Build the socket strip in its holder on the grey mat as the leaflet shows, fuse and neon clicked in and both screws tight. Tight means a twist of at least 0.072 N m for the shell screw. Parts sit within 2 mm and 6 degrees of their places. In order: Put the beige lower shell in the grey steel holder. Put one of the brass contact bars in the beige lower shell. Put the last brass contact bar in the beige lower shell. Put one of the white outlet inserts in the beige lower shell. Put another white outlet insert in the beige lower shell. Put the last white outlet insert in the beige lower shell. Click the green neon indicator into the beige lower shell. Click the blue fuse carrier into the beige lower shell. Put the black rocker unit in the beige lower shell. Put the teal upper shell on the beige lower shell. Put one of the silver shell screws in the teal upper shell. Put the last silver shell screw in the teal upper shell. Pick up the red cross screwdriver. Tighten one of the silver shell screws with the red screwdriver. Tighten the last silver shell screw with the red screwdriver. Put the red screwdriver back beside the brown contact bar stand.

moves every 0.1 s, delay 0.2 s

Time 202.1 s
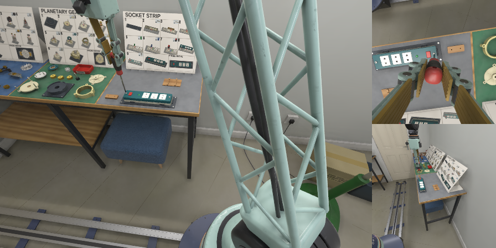C550 R429588416500600500406500535031e494457329

R501500501500457499500
R500499501500458499500
R499499501500458500500
R500500500500457500500
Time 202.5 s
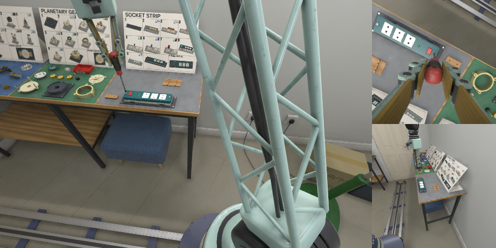C550 R429588416500600500404500473031e493457329

R500500501500457500500
R500500501500458500500
R500499501500458500500
R500500500500457500500
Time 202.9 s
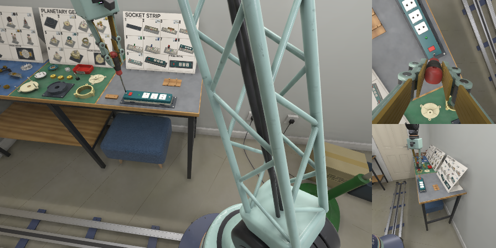C550 R429588417500600500438500421031e493458329

R499500500500457500500
R499500500500458500500
R499499500500458500500
R500499500500457500500
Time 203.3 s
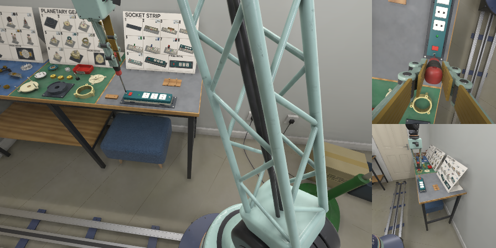C550 R429588417500600500496500400031e493458329

R500500500500457500500
R499500500500457500500
R499500500500459501500
R500499500500473500500
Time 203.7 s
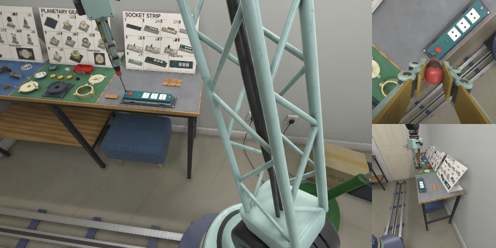C550 R428588417500600500556500417031e493458329

hold
R500500500500499500500
hold
hold
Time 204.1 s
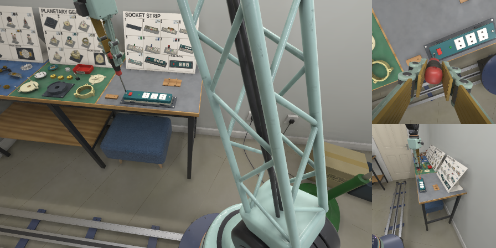C550 R428588417500600500579500438031e493458329

R500503500500499500500
R500506500500501500500
R500506500500508500500
R500502500500516500500
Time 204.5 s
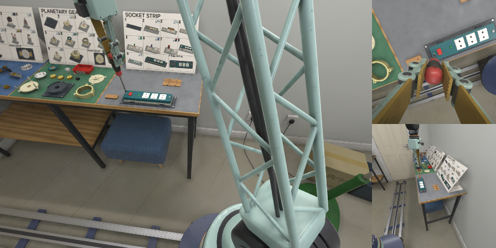C550 R428589417500600500579500439031e493458330

R500502500500527500500
R500502500500537500500
R501502499500542500500
R501502499500542500500
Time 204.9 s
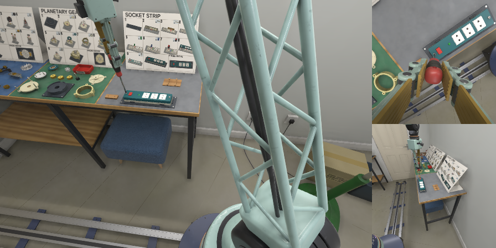C550 R428590417500600500558500418031e493458330

R501502500500542500500
R500502500500543500500
R500502500500543500500
R501502499500542500500
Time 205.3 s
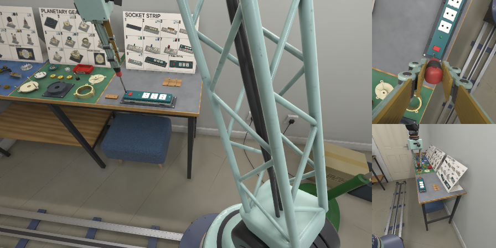C550 R429590417500600500501500400031e493458330

R501502499500542501500
R501502499500542501500
R500502499500542500500
R499502500499543500500
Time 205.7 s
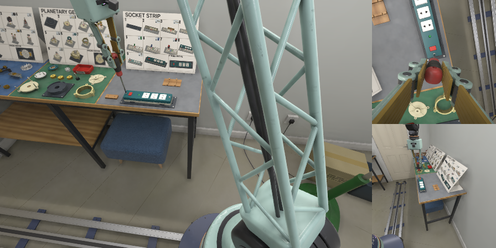C550 R429590417500600500443500418031e493458329

R500502500499543500500
R500502499500542501500
R500502498500542501500
R500502499500542500500
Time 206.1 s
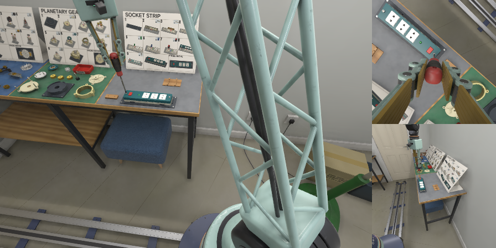C550 R429590417500600500406500466031e493458330

R500502500499542500500
R500502500500542500500
R500502499500543500500
R499502499500543500500
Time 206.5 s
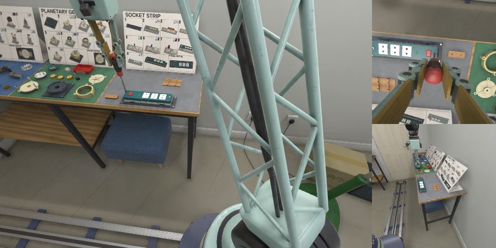C550 R429590416500600500404500526031e493458329

R500502499500542500500
R500502500500542501500
R500502500500542501500
R499502500500542500500
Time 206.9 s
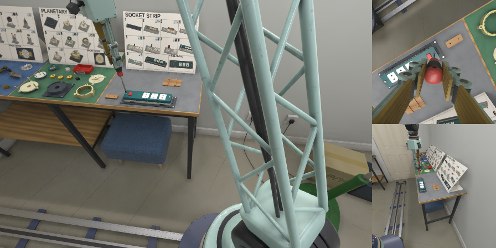C550 R428590416501600500431500572031e493458329

R499502500500542500500
R499502500500542500500
R500502500500542501500
R499502500500543501500
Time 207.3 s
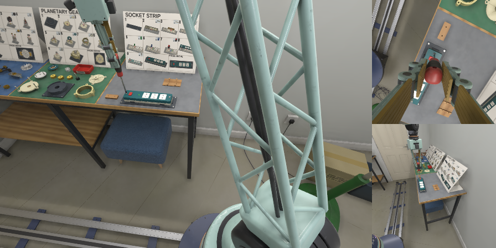C550 R428590416501600500493500600031e493458329

R500502500500543501500
R499502500500539500500
R500502500500525500500
hold
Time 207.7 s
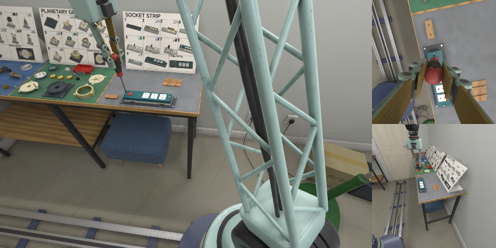C550 R428590416500600500552500586031e493458329

hold
hold
R500498500500498500500
R500495500500494500500
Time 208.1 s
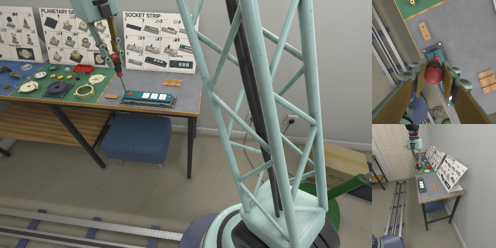C550 R428590416500600500564500577031e493458330

R500495500500480500500
R500497500500466500500
R500500500500459500500
R500500499500457500500
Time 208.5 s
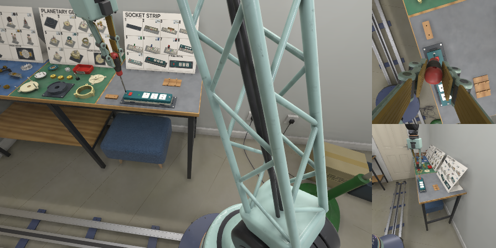C550 R428588416500600500547500588031e493458329

R500500499500458500500
R501500500500458500500
R501500500500458500500
R501500500500457500500
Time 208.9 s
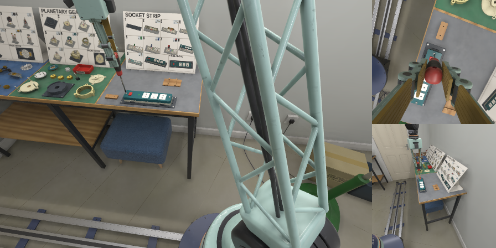C550 R428588416500600500487500599031e493458329

R500499500500457500500
R501500500500457500500
R501500500500458500500
R500500500500458500500
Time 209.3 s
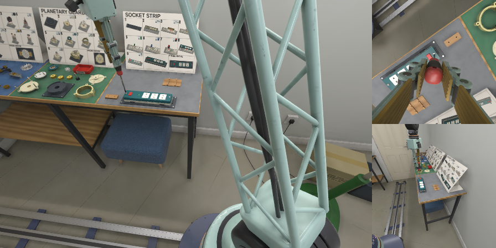C550 R428588416500600500431500572031e493457329

R500499501500457499500
R500500501500457499500
R500500500500458500500
R500500500500458500500
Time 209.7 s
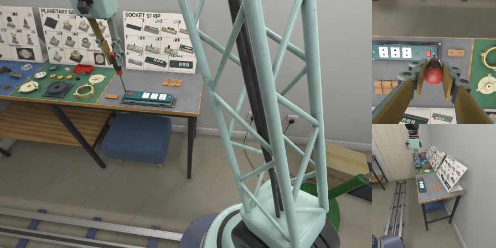C550 R429588416500600500402500518031e493457329

R500499501500457500500
R500500501500457500500
R500500501500458500500
R500500500500458500500
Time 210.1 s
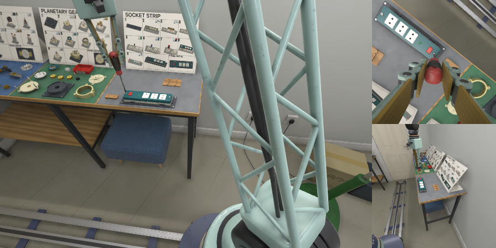C550 R429588417500600500410500457031e493458329

R500500500500457500500
R500500500500457500500
R500499501500458500500
R500499501500458500500
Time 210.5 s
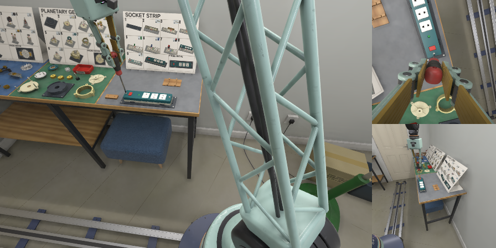C550 R429589417500600500453500412031e493458329

R499500500500457500500
R499500500500457500500
R499500500501457500500
R500499500500457500500
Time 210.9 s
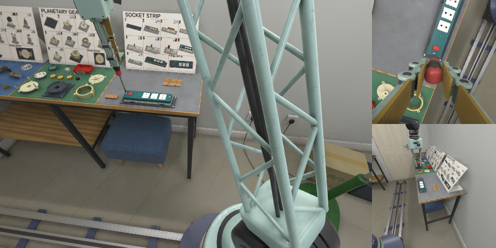C550 R428589417500600500513500401031e493458330

R500499500500457500500
R500500500500461500500
R499500500500475500500
hold
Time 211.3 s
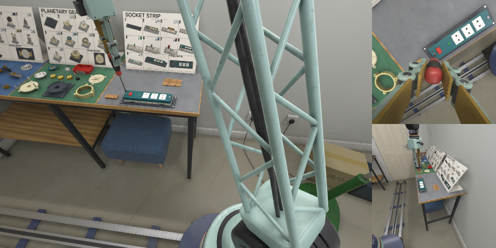C550 R428588417500600500569500428031e493458329

R500500500500499500500
hold
R500500500500499500500
R500503500
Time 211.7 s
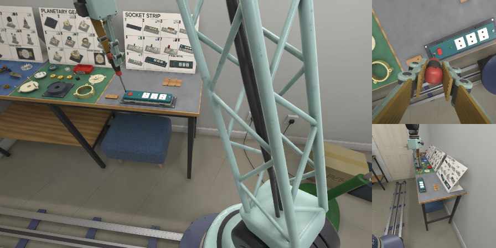C550 R428589417500600500579500438031e493458329

R500506500500501500500
R500505500500508501500
R500503500500516501500
R501502500500528500500
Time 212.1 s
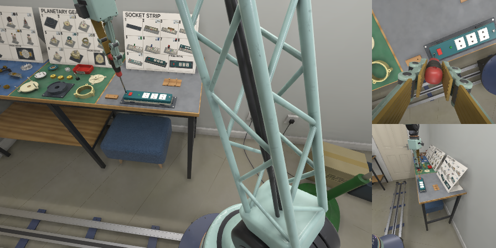C550 R428590417500600500578499438031e492458330

R500502500500537500500
R501502499500541500500
R501502499500542500500
R501502500500543500500
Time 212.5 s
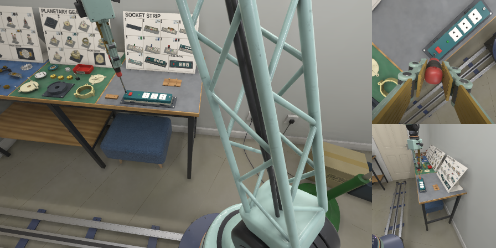C550 R428590417500600500545500411031e493458330

R500502500500543500500
R500502500500542500500
R501502499500542500500
R501502499500542500500
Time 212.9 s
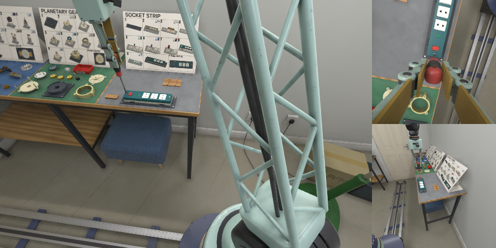C550 R428590417500600500485500401031e493458330

R501502499500543500500
R500502500500542500500
R500502500500542500500
R500502500500542500500
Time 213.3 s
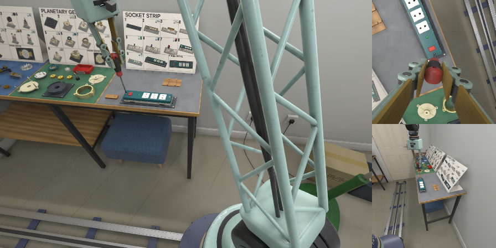C550 R429590417500600500431500428031e493458329

R500502499500543500500
R500502499500543501500
R500502499500542501500
R500502499500542501500
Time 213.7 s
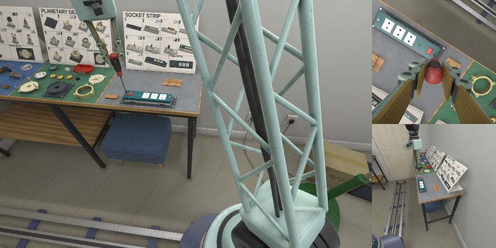C550 R429590417500600500402500481031e493458330

R500502499500542500500
R500502500500543500500
R500502500499543501500
R500502500500542501500
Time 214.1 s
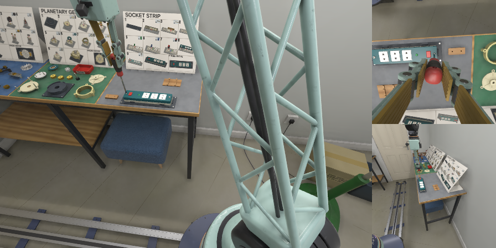C550 R429590416500600501409500541031e493458329

R499502499500542500500
R499502499500542500500
R499502500500542500500
R500502500500542501500
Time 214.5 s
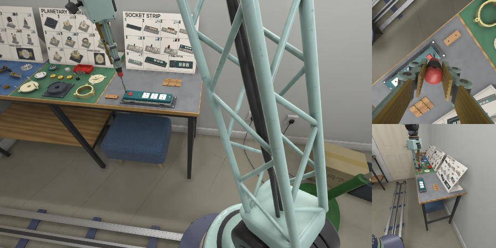C550 R428590416501600500449500586031e493458329

R500502500500543501500
R500502500500543501500
R499502500500542501500
R499502500500542500500
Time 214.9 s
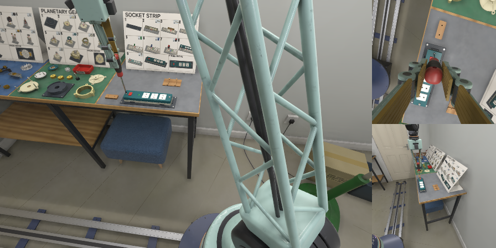C550 R428590416500600500508500600031e493458329

R499502500500539500500
R500502500500525501500
R500502500500510501500
R500502500
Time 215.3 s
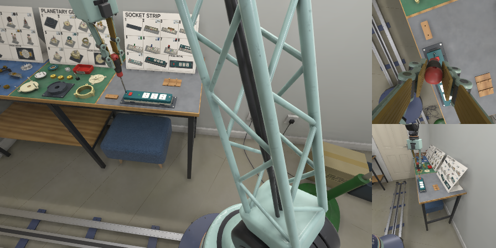C550 R428590416501600500561500579031e492458330

hold
R500501499
R500498499500498500500
R500495499500493500500
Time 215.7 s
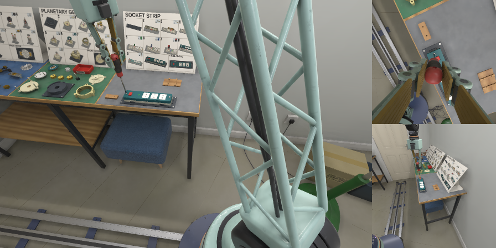C550 R428590416500600500564500577031e492458330

R500495500500480500500
R500497500500466501500
R500500500500459500500
R501500500500457500500
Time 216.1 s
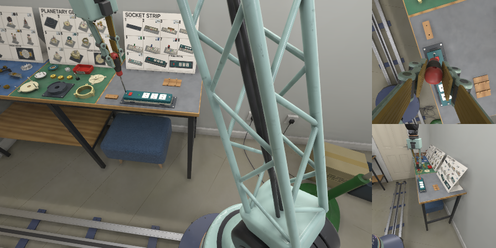C550 R428588416500600500547500588031e493458329

R501500500500457500500
R501500500500458500500
R500500499500458500500
R500500500500458500500
